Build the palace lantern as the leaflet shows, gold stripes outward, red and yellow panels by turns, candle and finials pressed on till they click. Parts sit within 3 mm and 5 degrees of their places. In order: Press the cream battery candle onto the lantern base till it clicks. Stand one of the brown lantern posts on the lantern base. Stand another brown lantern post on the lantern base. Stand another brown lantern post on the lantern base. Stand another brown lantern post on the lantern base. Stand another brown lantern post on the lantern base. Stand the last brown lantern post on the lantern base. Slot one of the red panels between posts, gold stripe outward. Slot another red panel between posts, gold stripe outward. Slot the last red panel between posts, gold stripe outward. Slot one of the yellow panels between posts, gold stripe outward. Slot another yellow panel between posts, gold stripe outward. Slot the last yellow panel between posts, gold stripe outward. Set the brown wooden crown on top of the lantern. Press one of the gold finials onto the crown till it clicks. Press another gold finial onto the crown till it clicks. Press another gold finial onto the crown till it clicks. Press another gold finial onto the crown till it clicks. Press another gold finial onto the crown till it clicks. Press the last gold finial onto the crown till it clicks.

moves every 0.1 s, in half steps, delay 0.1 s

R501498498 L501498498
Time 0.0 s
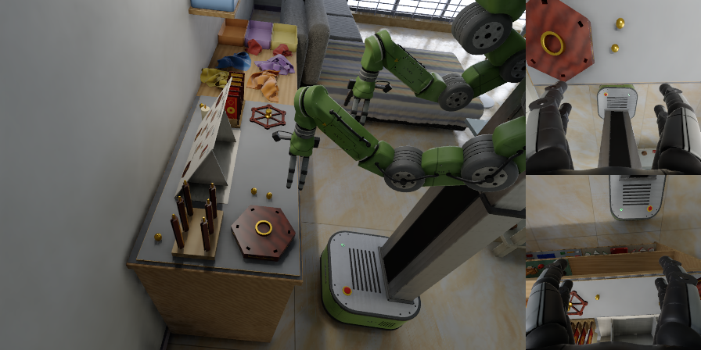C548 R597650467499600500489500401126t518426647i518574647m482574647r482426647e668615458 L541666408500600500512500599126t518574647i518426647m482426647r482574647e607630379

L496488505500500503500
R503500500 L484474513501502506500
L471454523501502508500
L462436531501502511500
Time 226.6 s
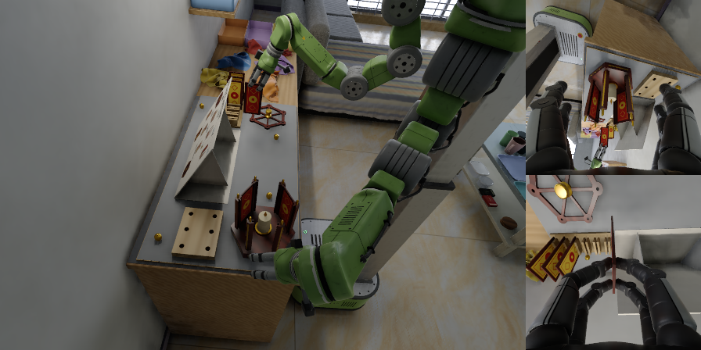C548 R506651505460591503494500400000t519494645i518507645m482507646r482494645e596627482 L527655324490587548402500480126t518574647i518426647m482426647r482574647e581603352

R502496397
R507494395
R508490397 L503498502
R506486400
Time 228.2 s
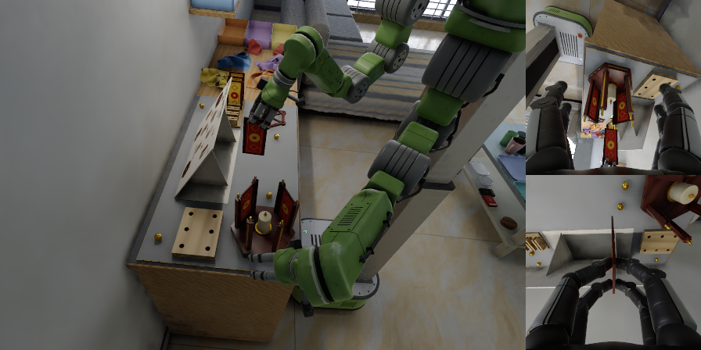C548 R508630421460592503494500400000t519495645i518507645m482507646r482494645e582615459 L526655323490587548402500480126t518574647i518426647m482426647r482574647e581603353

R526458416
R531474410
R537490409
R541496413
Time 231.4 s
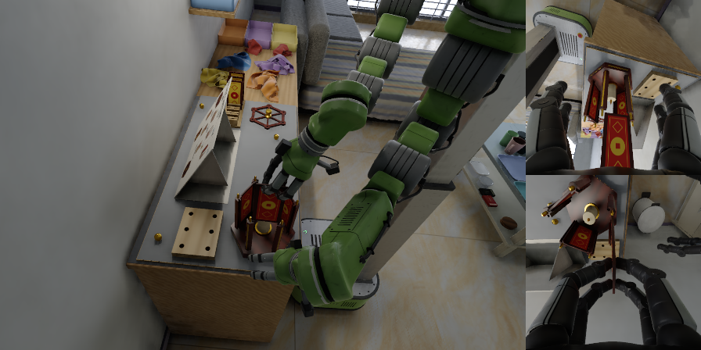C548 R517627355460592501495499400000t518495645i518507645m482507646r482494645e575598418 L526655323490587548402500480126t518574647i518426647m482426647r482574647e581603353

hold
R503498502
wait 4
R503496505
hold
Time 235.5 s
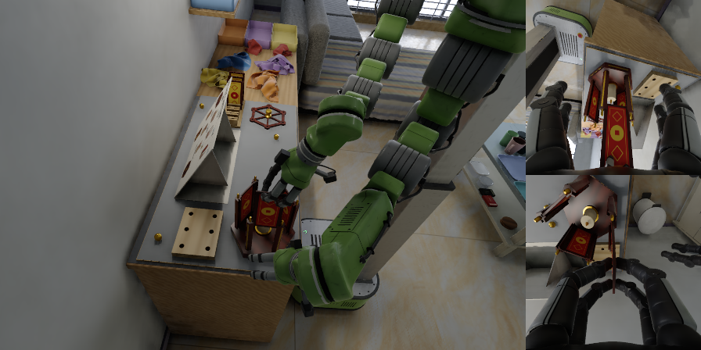C548 R518634355460592501495499400000t519495645i518508645m482507646r482494645e576602419 L526655323490587548402500480126t518574647i518426647m482426647r482574647e581603353

R502510504
R502508504
R503510502
R503510502
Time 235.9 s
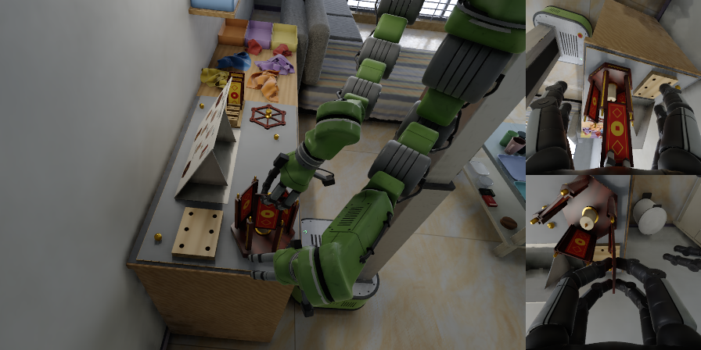C548 R517637355460592501495499400000t519495645i518508645m482507646r482494645e576603419 L526655323490587548402500480126t518574647i518426647m482426647r482574647e581603353

R503510502
R503510502
R503510502
R503508502
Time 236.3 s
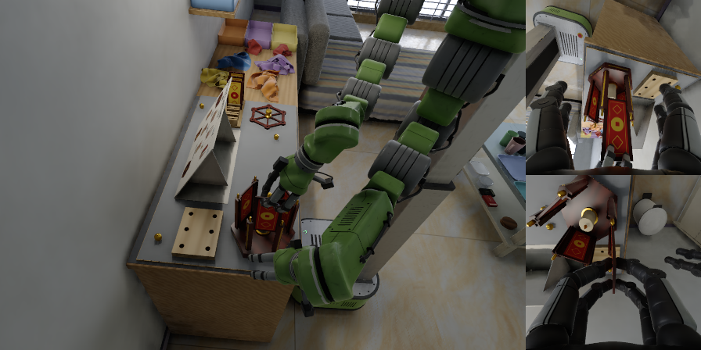C548 R518639354460592501495499400000t519495645i518508645m482507646r482494645e576604420 L526655323490587548402500480126t518574647i518426647m482426647r482574647e581603353

R503508502
R502510504
R502510504
R503510502
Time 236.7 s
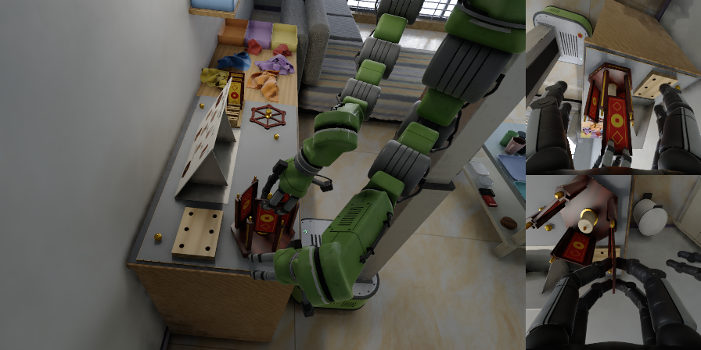C548 R518642354460592501495499400000t519495645i518508645m482507646r482494645e576605420 L526655323490587548402500480126t518574647i518426647m482426647r482574647e581603353

R503510502
R503510502
R503510502
R503510502
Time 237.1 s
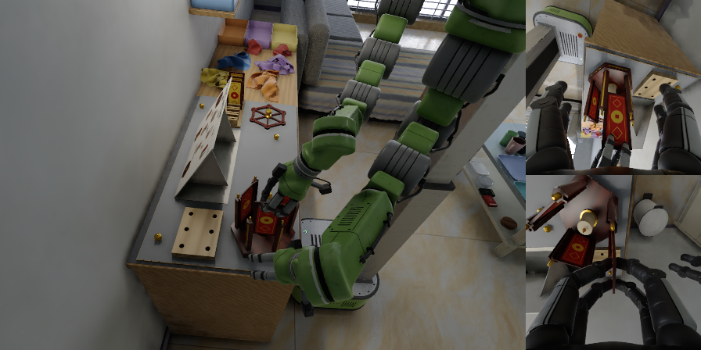C548 R518644354460592501495499400000t519495645i518508645m482507646r482494645e576606420 L526655323490587548402500480126t518574647i518426647m482426647r482574647e581603353

R503510502
R502508504
R502508504
R502510501
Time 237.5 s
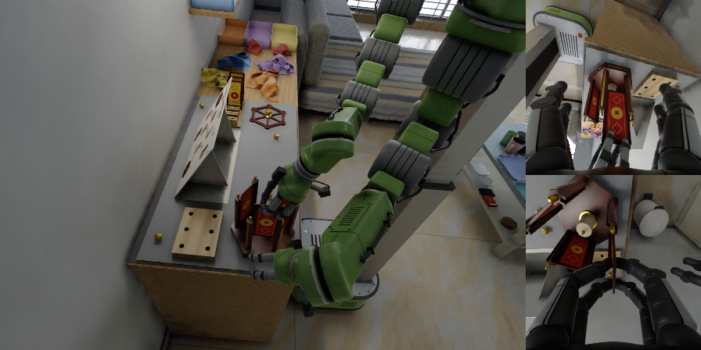C548 R518647355460592501495499400000t519495645i518508645m482507646r482494645e577607421 L526655323490587548402500480126t518574647i518426647m482426647r482574647e581603353

R502510501
R503508502
R503510502
R503510502
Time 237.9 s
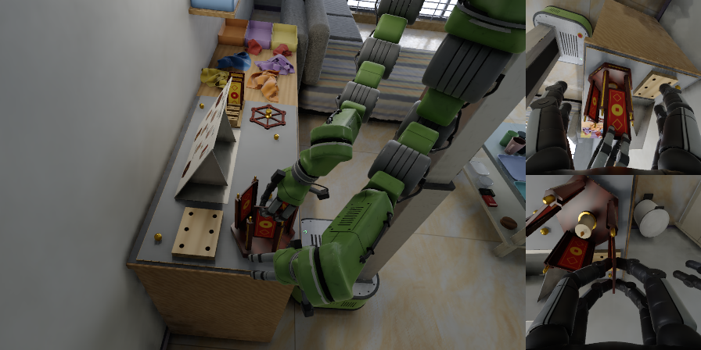C548 R518649354460592501495499400000t519495645i518508645m482507646r482494645e577608421 L526655323490587548402500480126t518574647i518426647m482426647r482574647e581603353

R503510502
R503510502
R503510502
R502508504
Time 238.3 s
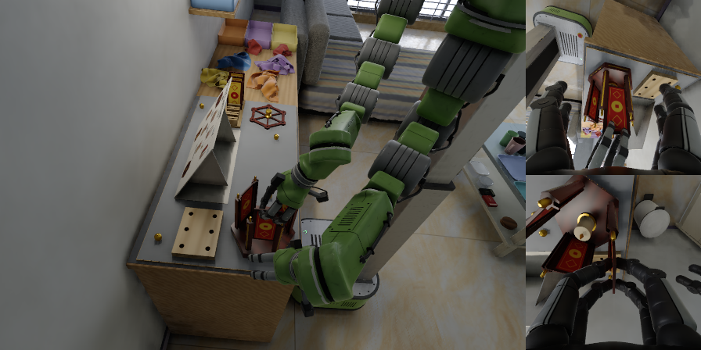C548 R518652354460592501495499400000t519495645i518508645m482507646r482494645e577609421 L526655323490587548402500480126t518574647i518426647m482426647r482574647e581603353

R502510504
R503510502
R503510502
R502508501
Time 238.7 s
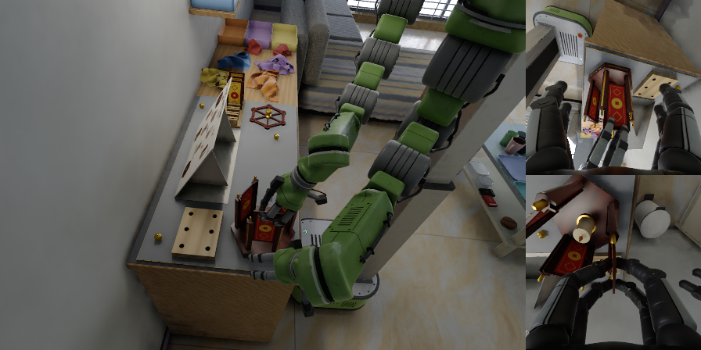C548 R518654355460592501495499400000t519495645i518508645m482507646r482494645e577610422 L526655323490587548402500480126t518574647i518426647m482426647r482574647e581603353

R502508501
R503508502
R503510502
R502512504
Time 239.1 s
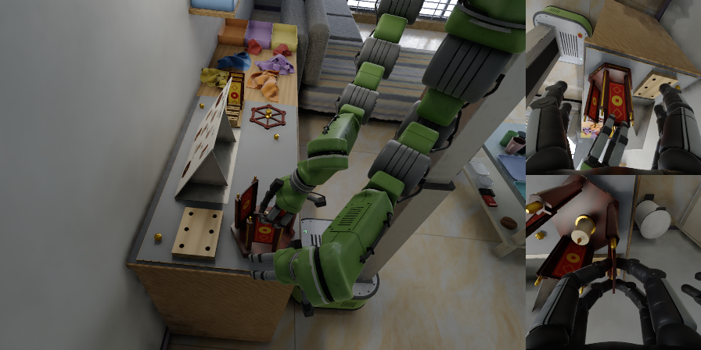C548 R518656354460592501495499400000t519495645i518508645m482507646r482494645e577610422 L526655323490587548402500480126t518574647i518426647m482426647r482574647e581603353

R502510504
R503510502
R503510502
R503508502
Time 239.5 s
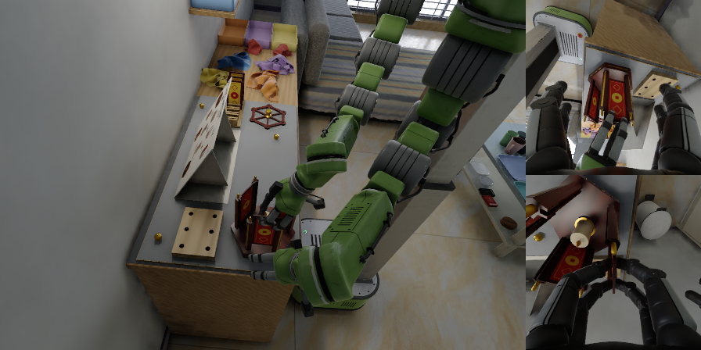C548 R518659355460592501495499400000t519495645i518508645m482507646r482494645e577611422 L526655323490587548402500480126t518574647i518426647m482426647r482574647e581603353

R503508502
R502510501
R502510501
R503510502
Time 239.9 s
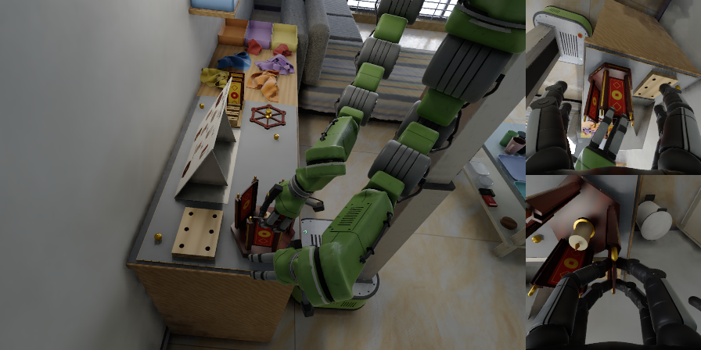C548 R518662354460592501495499400000t519495645i518508645m482507646r482494645e577611422 L526655323490587548402500480126t518574647i518426647m482426647r482574647e581603353

R503508502
R502508504
R500508503
R503510502
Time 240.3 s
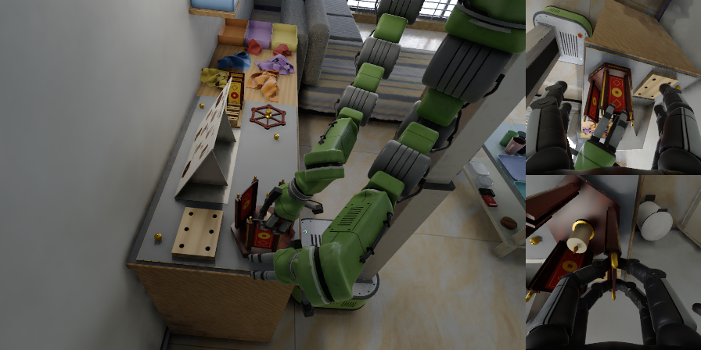C548 R518664354460592501495499400000t519495645i518508645m482507646r482494645e578612423 L526655323490587548402500480126t518574647i518426647m482426647r482574647e581603353

R503510502
R503508502
R502506501
hold
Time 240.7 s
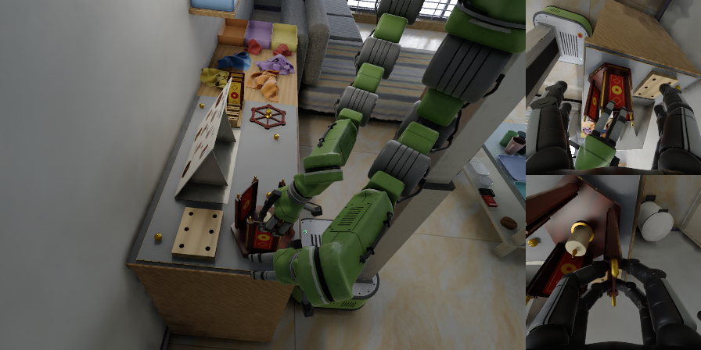C548 R518667355460592501495499400000t519495645i518508645m482507646r482494645e578612423 L526655323490587548402500480126t518574647i518426647m482426647r482574647e581603353

R503502502
R503502502
R503504502
R503506502
R503498502
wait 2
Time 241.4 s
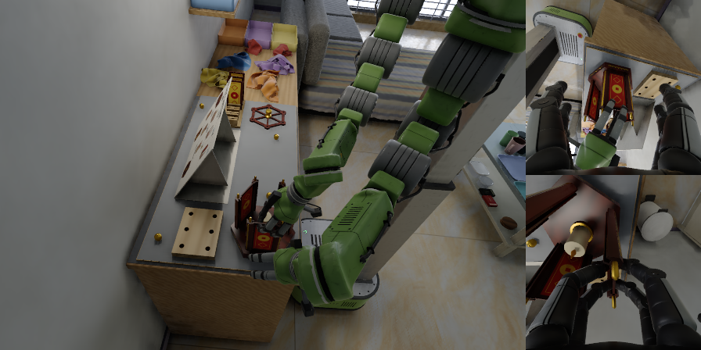C548 R518667354460592501495499400000t518495645i518508645m482507646r482494645e577612422 L526655324490587548402500480126t518574647i518426647m482426647r482574647e581603353

hold
hold
Rt500523486i500467478m500466477r500533478
Rt500508496i500487494m500487494r500513494
Rt500499500i500500501m500500501r500500501
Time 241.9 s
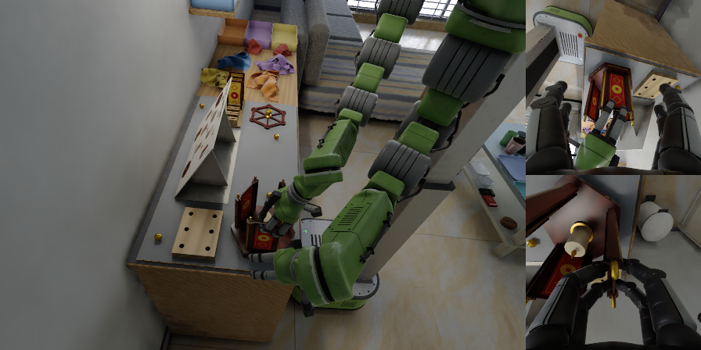C548 R518667354460592501495499400000t519494645i518508645m482507646r482494645e578612423 L526655324490587548402500480126t518574647i518426647m482426647r482574647e581603353

Rt500499500i500501500m500501500r500499500
Rt500499500i500501500m500501500r500499500
Rt500499499i500502499m500501499r500499499
Rt500497499i500503499m500503499r500497499
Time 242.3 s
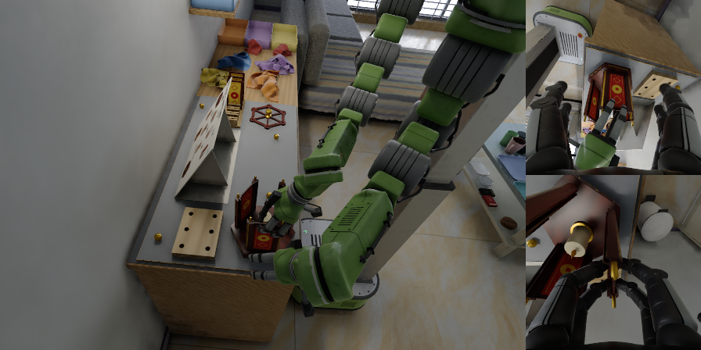C548 R518667354460592501495499400002t519492646i518510646m482510647r482491646e578612422 L526655323490587548402500480126t518574647i518426647m482426647r482574647e581603353

Rt500497499i500503499m500503499r500497499
Rt500498500i500501500
Rt500498501i500501501m500503501r500498501
Rt500498501i500501501r500498501
Rt500498501r500498501
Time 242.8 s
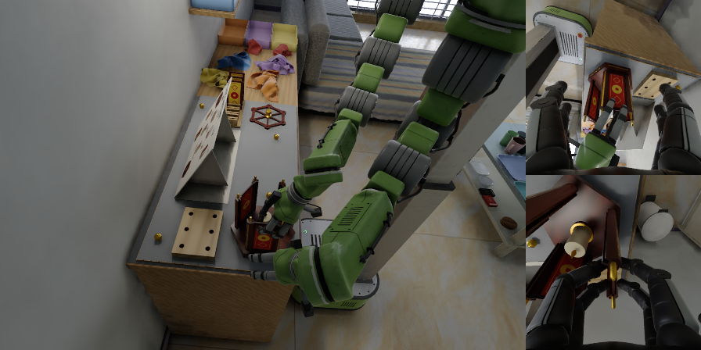C548 R518667354460592501495499400009t519488645i518513646m482513646r482488646e578612423 L526655323490587548402500480126t518574647i518426647m482426647r482574647e581603353

Rt500498501i500501501m500501500
hold
Ri500501500r500499500
R502494501
R500476503
R500452503
R500426503
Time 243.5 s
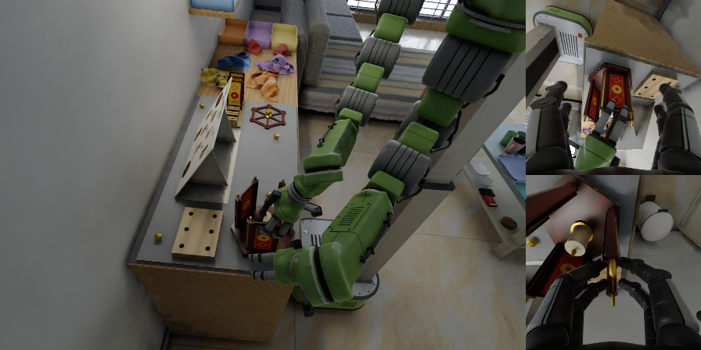C548 R517665354460592501495499400012t519486646i518514646m482514647r482486646e577612422 L526655323490587548402500480126t518574647i518426647m482426647r482574647e581603353

R500412510
R495432542501500496500
R487462577502500491500
R482486600502502488500
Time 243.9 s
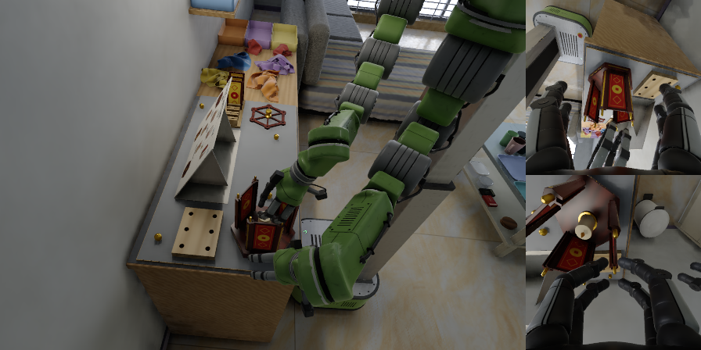C548 R517650357461592500496498400012t519486646i518514646m482514647r482486646e577610424 L526655323490587549402500480126t518574647i518426647m482426647r482574647e581603353

R478496605502502488500
R481500605502502488500
R483500604502502488500
R483500604502502488500
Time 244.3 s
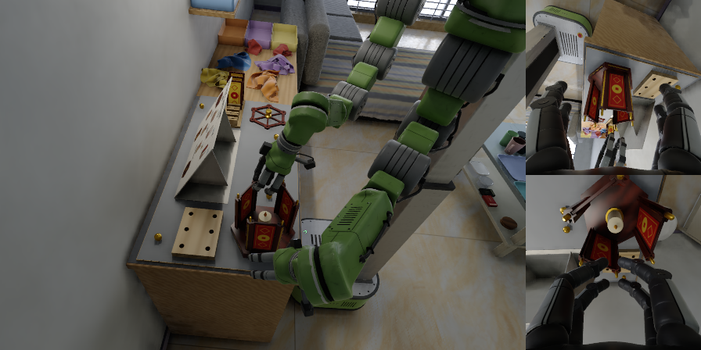C548 R513648378468595500495498400012t519486646i518514646m482514647r482486646e575616436 L526655324490587548402500480126t518574647i518426647m482426647r482574647e581603353

R482500606502502488500
R481498608502502488500
R484496610503500487500
R488498611503500487500
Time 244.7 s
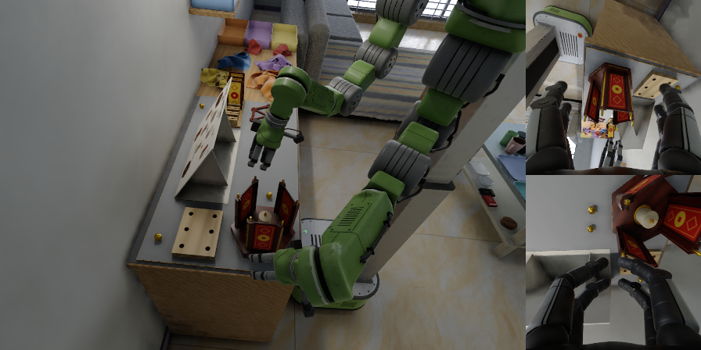C548 R509648400476597500494498400012t519486646i518514646m482514647r482486646e574620448 L526655323490587549402500480126t518574647i518426647m482426647r482574647e581603353

R491502611502502488500
R496504612502502491500
R500506610502500491500
R502510607502500491500
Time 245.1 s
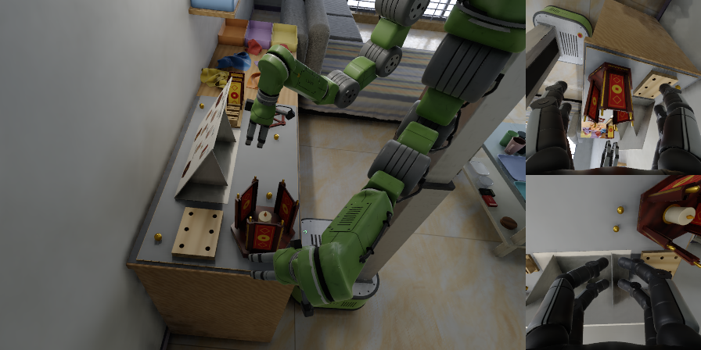C548 R507647423483599500494499400012t519486646i518514646m482514647r482486646e575620459 L526655324490587549402500480126t518574647i518426647m482426647r482574647e581603353

R502512607502500491500
R505512606502500491500
R508512606500500490500
R509510607502500491500
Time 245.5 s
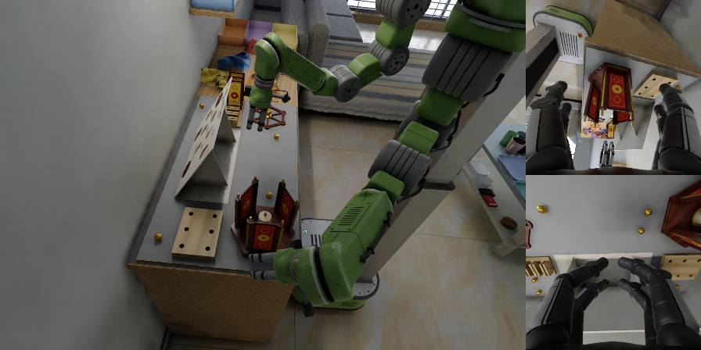C548 R507649445489599499494499400012t519486646i518514646m482514647r482486646e579620469 L526655324490587549402500480126t518574647i518426647m482426647r482574647e581603353

R509510607502500491500
R505508606502502491500
R501508608501502493500
R498506608501500493500
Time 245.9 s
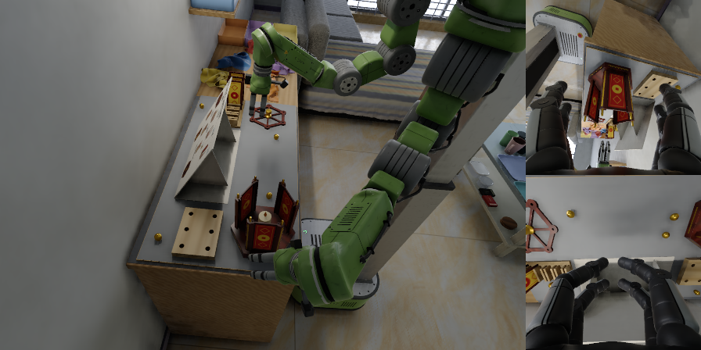C548 R508652467496600499494499400012t519486646i518514646m482514647r482486646e581618476 L526655324490587548402500480126t518574647i518426647m482426647r482574647e581603352

R499506607
R499508604
R496508604
R495508603503500500500
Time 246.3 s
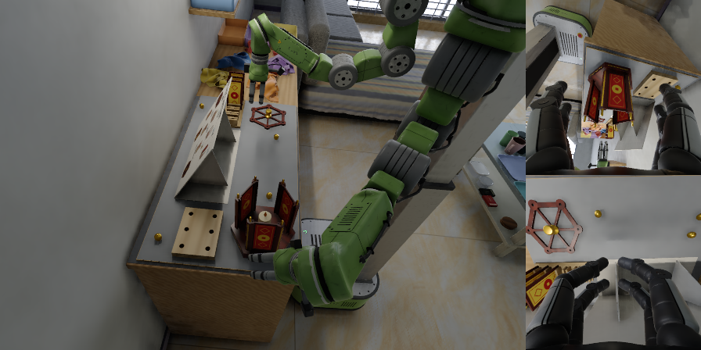C548 R508653490499600499494499400012t519486646i518514646m482514647r482486646e580617482 L526655324490587548402500480126t518574647i518426647m482426647r482574647e581603352

R492510603
R488510602
R486508604
R488508602
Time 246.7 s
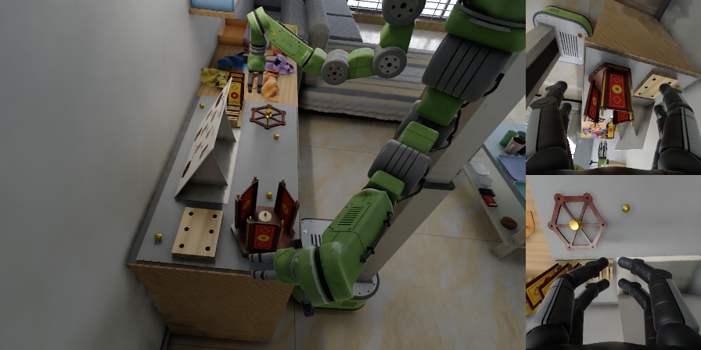C548 R506655512500600499494499400012t519486646i518514646m482514647r482486646e575616489 L526655324490587548402500480126t518574647i518426647m482426647r482574647e581603352

R486508601
R472512593
R455516582502500501500
R433518565
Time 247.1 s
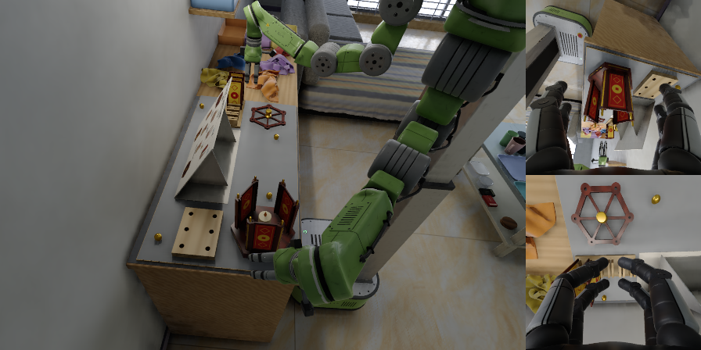C548 R501658533500600499494499400012t519486646i518514646m482514647r482486646e567614499 L526655324490587548402500480126t518574647i518426647m482426647r482574647e581603353

R421518547
R430514531
R448508520
R474502510
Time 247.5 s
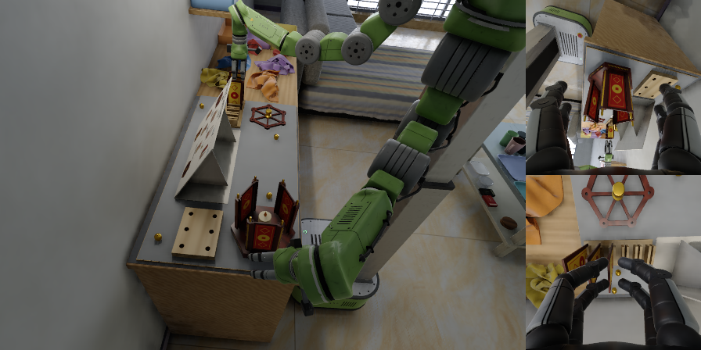C548 R487662544501600499494499400012t519486646i518514646m482514647r482486646e553608508 L526655324490587548402500480126t518574647i518426647m482426647r482574647e581603353

hold
R502498497
hold
hold
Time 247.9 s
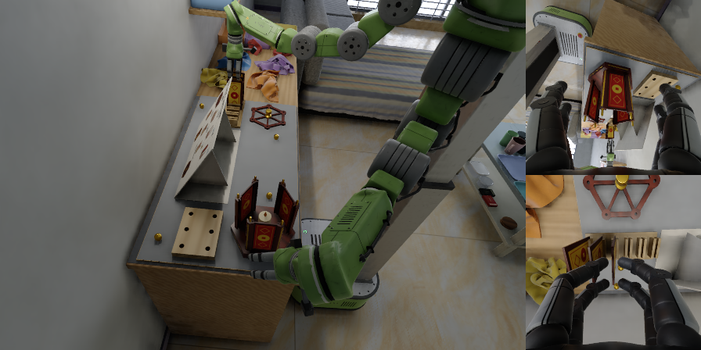C548 R483662546500600499494499400012t519486646i518514646m482514647r482486646e551606509 L526655324490587548402500480126t518574647i518426647m482426647r482574647e581603353

hold
R500500497
R498502496
hold
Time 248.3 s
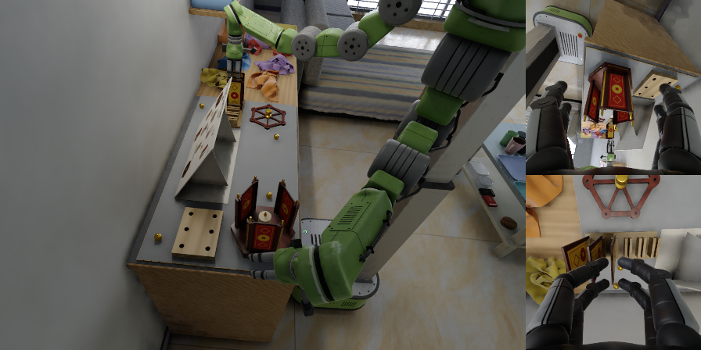C548 R483663545499600500494500400012t519486646i518514646m482514647r482486646e551606509 L526655324490587548402500480126t518574647i518426647m482426647r482574647e581603353

hold
hold
R504504501
R506510499
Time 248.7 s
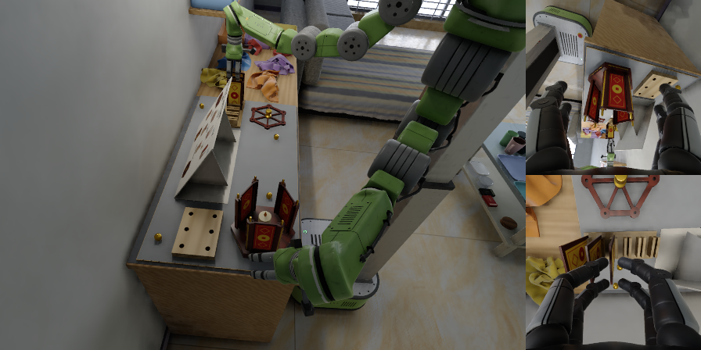C548 R483663545499600500494500400012t519486646i518514646m482514647r482486646e550606509 L526655324490587548402500480126t518574647i518426647m482426647r482574647e581603353

R507518498
R507522498
R504522498
R502520497
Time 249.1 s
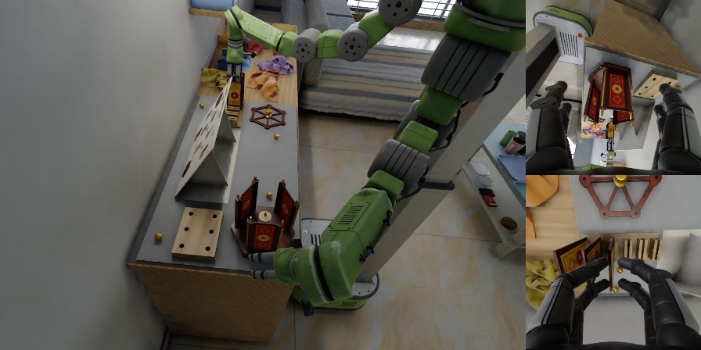C548 R484667545499600500494500400012t519486646i518514646m482514647r482486646e551608509 L526655324490587548402500480126t518574647i518426647m482426647r482574647e581603353

R501514496
R502512497
R502504497
hold
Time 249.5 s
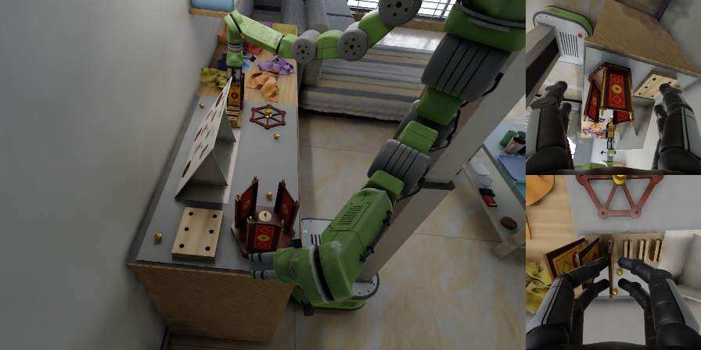C548 R483671544499600500494500400012t519486646i518514646m482514647r482486646e551609508 L526655324490587548402500480126t518574647i518426647m482426647r482574647e581603353

hold
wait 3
R504496501
hold
hold
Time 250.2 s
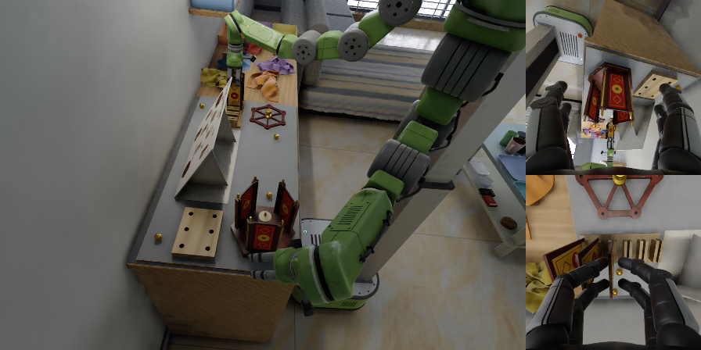C548 R484670544499600500494500400012t519486646i518514646m482514647r482486646e552610508 L526655324490587548402500480126t518574647i518426647m482426647r482574647e581603353

hold
Rt500505500i500495500m500495500r500504500
hold
Rt500505500m500495500r500504500
Rt500505500i500495500m500495500r500504500
Rt500505500i500495500m500495500r500504500
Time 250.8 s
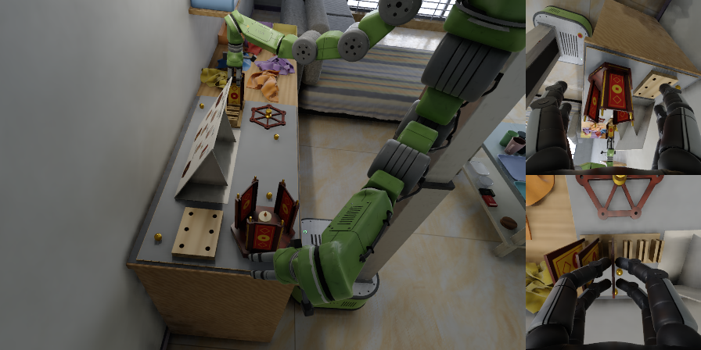C548 R484670544499600500494500400004t519491647i518510646m482510647r482489646e552610508 L526655324490587548402500480126t518574647i518426647m482426647r482574647e581603353

Rt500499500i500499500m500495500r500504500
Rt500506497i500491496m500491496r500508497
Rt500519489i500474484m500474484r500525485
Rt500530480i500460471m500461470r500539471
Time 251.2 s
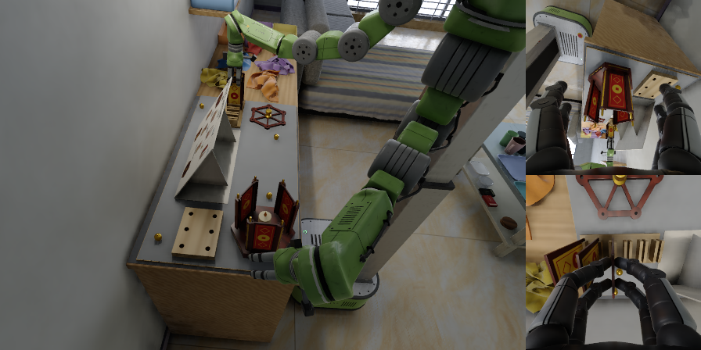C548 R484670544499600500494500400000t519492647i518508647m482507647r482491647e552610508 L526655324490587548402500480126t518574647i518426647m482426647r482574647e581603353

Rt500532478i500457466m500458465r500543466
Rm500458466r500542467
R503486500i500458467
R503466500r500541468
R511446499
